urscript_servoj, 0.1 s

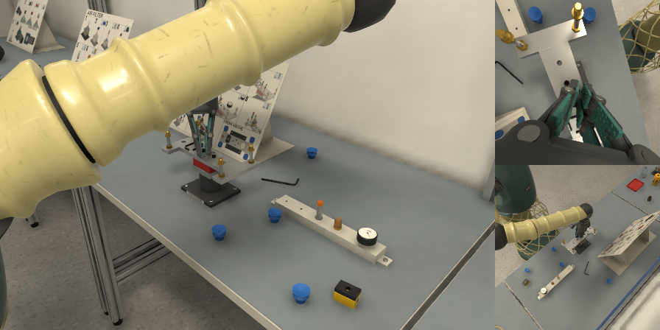R joints 112 33 61 108 -71 -79 -152, 667 -103 127, -16 -13 -98, -62 79 0, 8. Torso joints 642. Camera -61 -647 576, 76 44 -48, 50 -87 -1
servoj([1.9494, 0.5715, 1.0572, 1.8766, -1.2391, -1.3805, -2.6564])
rq_move(236)
set_torso([0.642])

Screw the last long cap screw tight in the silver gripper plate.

servoj([1.9492, 0.5826, 1.0502, 1.8685, -1.1849, -1.3399, -2.3517])
rq_move(255)
set_torso([0.643])
